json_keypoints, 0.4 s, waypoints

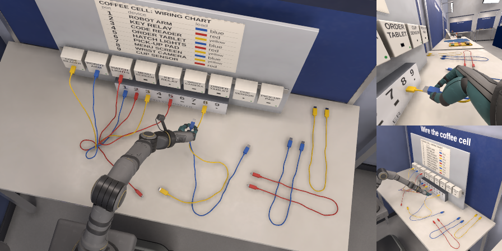R 602 -215 95, 76 -13 -64, -16 -99 0, 4, tips 13 27 104, 13 49 106, 5 38 53. Base. Camera -35 -337 1755, 36 8 -93, 21 -98 0
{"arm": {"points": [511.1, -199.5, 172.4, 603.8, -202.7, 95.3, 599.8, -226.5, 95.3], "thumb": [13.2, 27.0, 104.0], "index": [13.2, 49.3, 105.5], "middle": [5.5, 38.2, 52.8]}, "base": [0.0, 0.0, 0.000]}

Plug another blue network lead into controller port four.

{"arm": {"points": [528.6, -97.3, 154.7, 620.9, -91.4, 77.6, 620.1, -111.4, 77.7], "thumb": [14.2, 32.0, 103.0], "index": [14.2, 43.3, 103.5], "middle": [5.5, 37.2, 53.8]}, "base": [0.0, -0.1, 0.000]}
